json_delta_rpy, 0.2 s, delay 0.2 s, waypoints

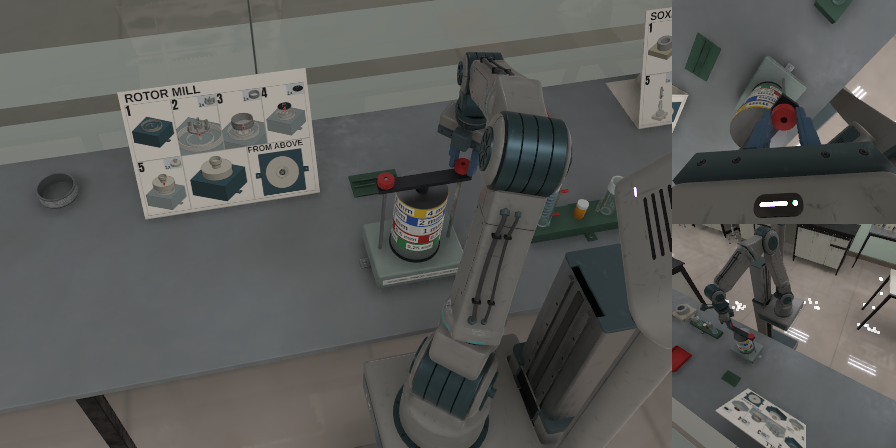R -94 -421 281, 0 0 -100, -67 74 0, 30. Base. Camera 333 424 1238, -12 -61 -78, -98 20 0

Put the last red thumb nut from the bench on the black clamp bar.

{"arm": {"position": {"x": -0.1, "y": -0.1, "z": -5.1}, "rotation": {"roll": 0.2, "pitch": 0.2, "yaw": 0.2}, "grip": 0.00}, "base": {"forward": 0.1, "left": 0.0, "turn_left": 0.0}}
